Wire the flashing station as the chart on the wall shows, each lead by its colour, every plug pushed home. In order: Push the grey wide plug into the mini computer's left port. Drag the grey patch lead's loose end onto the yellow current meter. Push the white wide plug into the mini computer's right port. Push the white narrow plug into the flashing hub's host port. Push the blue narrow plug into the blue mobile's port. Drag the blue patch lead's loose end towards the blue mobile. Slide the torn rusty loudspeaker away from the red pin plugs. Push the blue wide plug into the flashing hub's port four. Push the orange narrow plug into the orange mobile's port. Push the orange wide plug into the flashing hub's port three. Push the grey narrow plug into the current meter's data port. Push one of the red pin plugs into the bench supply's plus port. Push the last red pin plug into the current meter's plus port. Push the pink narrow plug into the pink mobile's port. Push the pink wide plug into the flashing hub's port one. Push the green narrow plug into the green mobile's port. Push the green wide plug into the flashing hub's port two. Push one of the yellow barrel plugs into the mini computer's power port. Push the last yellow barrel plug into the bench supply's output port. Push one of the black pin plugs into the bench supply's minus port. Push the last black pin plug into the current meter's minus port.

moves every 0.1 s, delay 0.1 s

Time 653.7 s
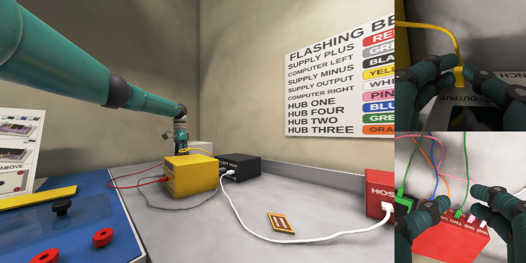C500 R591495267500600500408500540021t500481646i512519647m488519647e621451201 L482536395503599489450511586004t500510645i512490646m488488647e443474336 E536500

hold
L498500499
L499500501
L500500502
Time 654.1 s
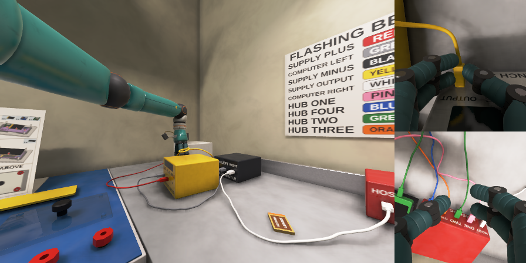C500 R591495267500600500408500540021t500481646i512519647m488519647e621451201 L482536395503599489450511586004t500510644i512490646m488488647e443474336 E536500

L501500502
L501500502
Lt500485493i500512495m500514494
Lt500483491i500513494m500516493
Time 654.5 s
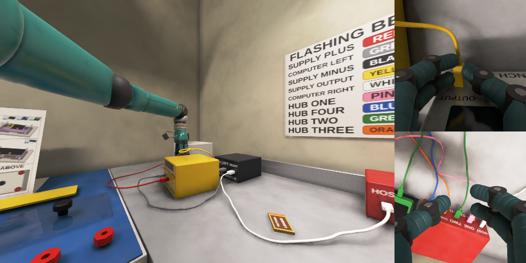C500 R591495267500600500408500540021t500481646i512519647m488519647e621451201 L482536395502599489450511586004t500510644i512490646m488488647e445474337 E536500

hold
Lt500484492
Lt500489494i500508496m500511495
L501500501t500500499i500499499m500502498
L501500500t500508501i500493501m500496500
Lt500509501i500492501m500495500
Lt500509501i500492501m500495500
L500500500t500504500i500496500m500496500
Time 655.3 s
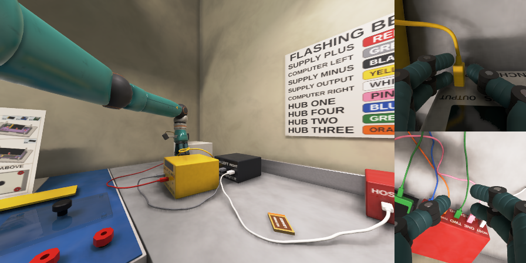C500 R591495267500600500408500540021t500481646i512519647m488519647e621451201 L483536395503599489450511586016t500517645i512484646m488484646e444474337 E536500

Lt500501500i500499500
Lt500499500
L500499500i500501500
L499494499
L498488499m500501500
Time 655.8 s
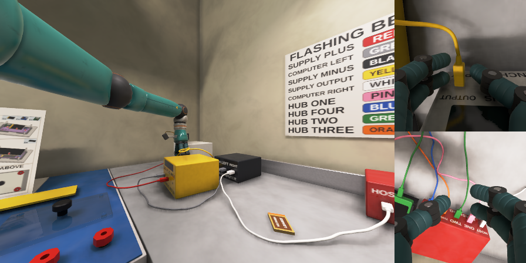C500 R591495267500600500408500540021t500481646i512519647m488519647e621451201 L482536395503599489450511586021t500519645i512482646m488481646e444474337 E536500

L498483499
L498481499
L498479499m500501500
L498477498e498485499
